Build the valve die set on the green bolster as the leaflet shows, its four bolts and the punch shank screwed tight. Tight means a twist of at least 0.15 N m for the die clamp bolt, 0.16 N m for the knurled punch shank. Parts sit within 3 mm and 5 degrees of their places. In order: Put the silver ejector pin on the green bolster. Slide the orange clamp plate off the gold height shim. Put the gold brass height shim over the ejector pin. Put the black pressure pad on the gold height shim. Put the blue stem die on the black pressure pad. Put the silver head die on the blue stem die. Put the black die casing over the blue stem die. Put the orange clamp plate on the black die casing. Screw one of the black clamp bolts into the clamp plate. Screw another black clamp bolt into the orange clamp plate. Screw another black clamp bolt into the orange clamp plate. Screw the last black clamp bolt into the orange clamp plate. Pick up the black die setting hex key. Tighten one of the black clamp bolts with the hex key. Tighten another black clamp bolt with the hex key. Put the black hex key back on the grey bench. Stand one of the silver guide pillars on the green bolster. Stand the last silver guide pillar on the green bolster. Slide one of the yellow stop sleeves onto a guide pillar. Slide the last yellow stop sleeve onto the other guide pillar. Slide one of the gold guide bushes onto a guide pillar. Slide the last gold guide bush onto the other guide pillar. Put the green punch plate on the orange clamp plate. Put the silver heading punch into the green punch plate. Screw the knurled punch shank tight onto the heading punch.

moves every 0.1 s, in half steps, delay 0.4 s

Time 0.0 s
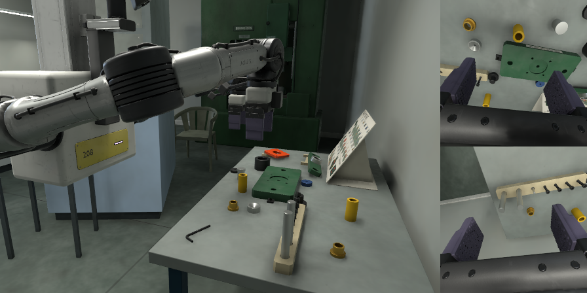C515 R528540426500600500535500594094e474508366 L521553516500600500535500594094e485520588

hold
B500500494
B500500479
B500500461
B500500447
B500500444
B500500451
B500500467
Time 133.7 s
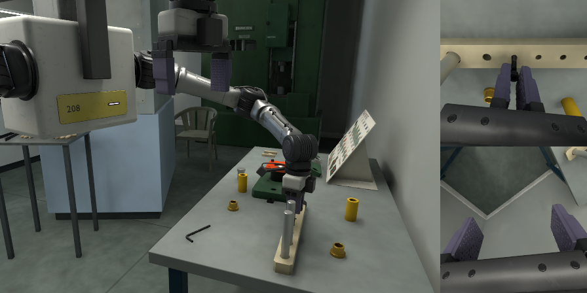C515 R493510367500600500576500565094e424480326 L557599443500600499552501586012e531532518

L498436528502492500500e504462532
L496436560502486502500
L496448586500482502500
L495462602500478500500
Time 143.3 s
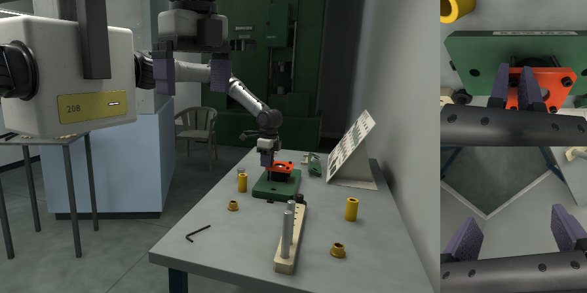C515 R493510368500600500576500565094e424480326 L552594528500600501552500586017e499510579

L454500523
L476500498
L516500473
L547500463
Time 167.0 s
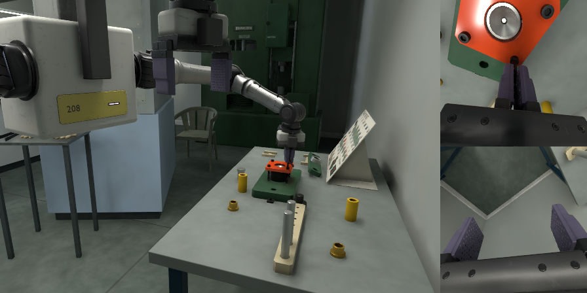C515 R493510367500600500576500565094e424480326 L570587521500600500600500496006e510512569

hold
L500500500500512500500
L498500502500526500500
L498500502500534500500
L498500502500536500500
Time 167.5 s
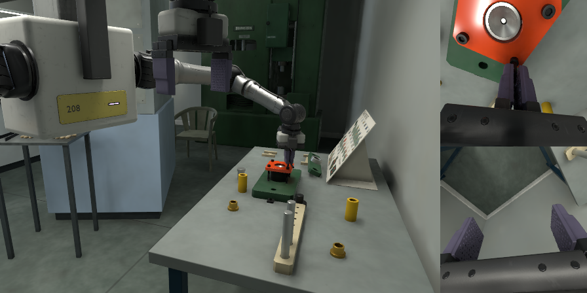C515 R493510367500600500576500565094e424480326 L570588521500600500600500496006e511513569

L500500500500498500500
hold
hold
hold
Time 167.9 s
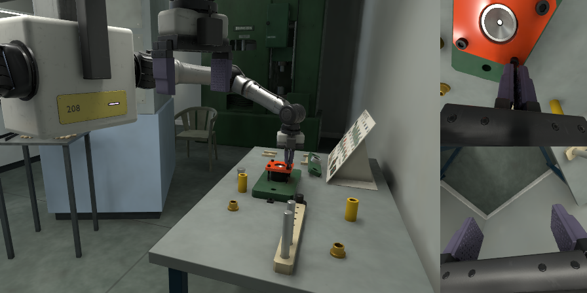C515 R493510367500600500576500565094e424480326 L569588521500600500598500479006e510513569

hold
L500500502500510500500
L500500502500518500500
L500500500500514500500
hold
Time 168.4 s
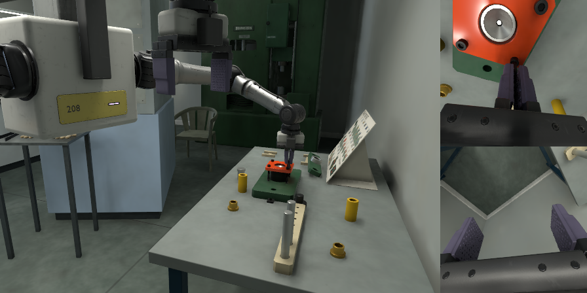C515 R493510367500600500576500565094e424480326 L569588521500600500599500483006e510513569

hold
hold
L500500500500486498500
L502500500500474498500
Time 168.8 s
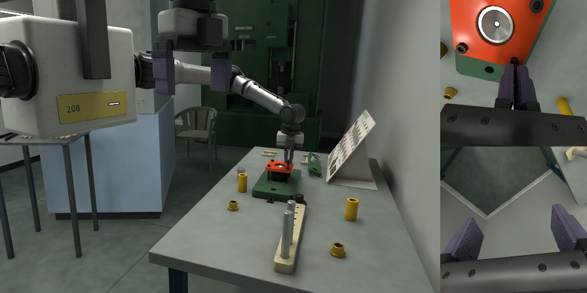C515 R493510367500600500576500565094e424480326 L569588521499600500597501476006e510513569

L502498500500478500500
L502496500500488500500
L500492500
L500488504500496500500
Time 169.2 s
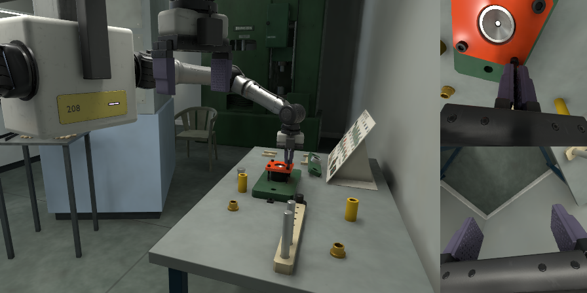C515 R493510367500600500576500565094e424480326 L569588521500600500599500485006e510513569

L493486518500490500500
L486484533500482500500
L476488553500468500500
L471494566500456500500
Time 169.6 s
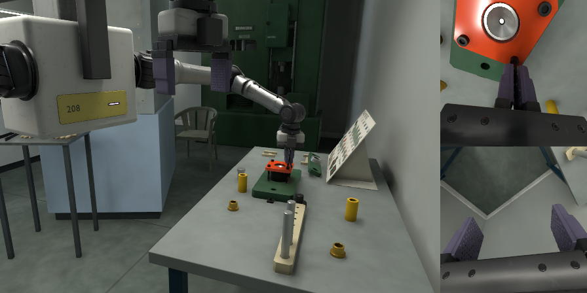C515 R493510367500600500576500565094e424480326 L569587521500600500600500491006e510512569

L469500572500450500500
L471502570500452500500
L476506557500462502500
L483510539500478502500
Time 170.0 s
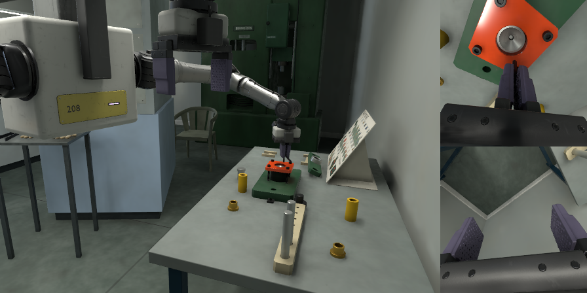C515 R493510367500600500576500565094e424480326 L565584531500600500599500513006e503510576

L491508519500490500500
hold
hold
hold
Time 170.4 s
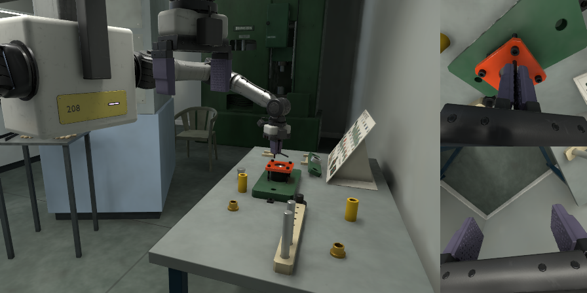C515 R493510367500600500576500565094e424480326 L561585542500600500592500539006e497507581

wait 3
L500502500
L500504500
L500504500
L500504500
L500506500
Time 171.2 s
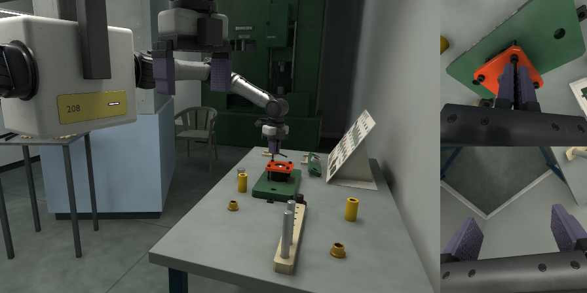C515 R493510367500600500576500565094e424480326 L560586544500600500591500541006e496507582

L500508500
L500506500
hold
hold
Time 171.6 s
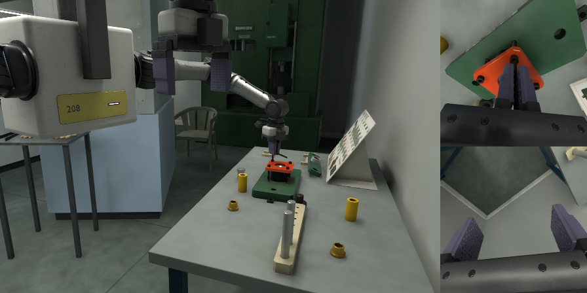C515 R493510367500600500576500565094e424480326 L560587544500600500591500541006e496507582

hold
L500500500500514500500
L500500500500528500500
L498500500500534500500
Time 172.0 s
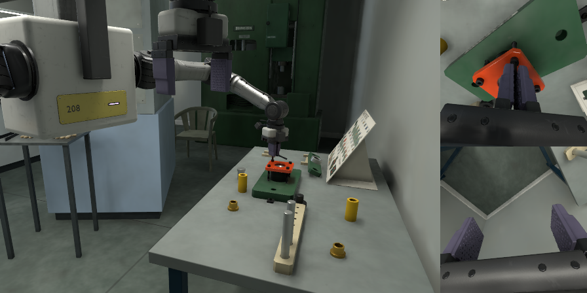C515 R493510367500600500576500565094e424480326 L560588544500600500591500541006e496507582

L498500500500534500500
L498500500500536500500
L498500500500536500500
L498500500500536500500
